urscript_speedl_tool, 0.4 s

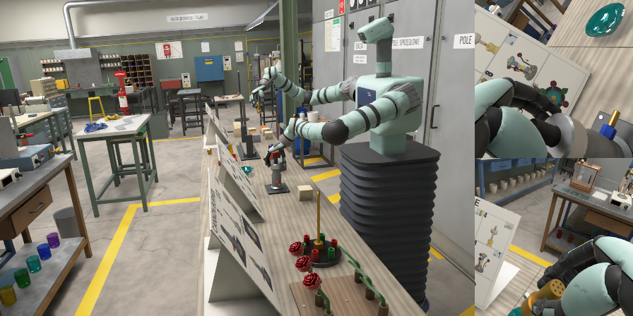R 88 277 1747, 6 86 -50, -99 0 -13, 10, tips 12 27 104, 20 48 105, 5 50 105. L 139 507 1459, 0 100 -2, 95 0 -30, 53, tips 10 -6 105, 20 -71 105, 4 -71 106. Base. Camera 629, -2 30 95, 100 8 0

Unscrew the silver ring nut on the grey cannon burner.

speedl(in_tool([-0.001, 0.001, 0.000, 0.00, 0.00, 0.00]), a=5) # right
rq_move(255) # right
set_thumb([0.000, 0.000, 0.000]) # right
set_index([0.000, 0.000, 0.000]) # right
set_middle([0.000, 0.000, 0.000]) # right
speedl(in_tool([-0.003, 0.006, 0.005, -0.03, -0.01, 2.05]), a=5) # left
rq_move(83) # left
set_thumb([0.003, -0.002, 0.000]) # left
set_index([0.000, 0.000, 0.000]) # left
set_middle([0.000, 0.000, 0.000]) # left
set_base([0.000, 0.000, 0.000])
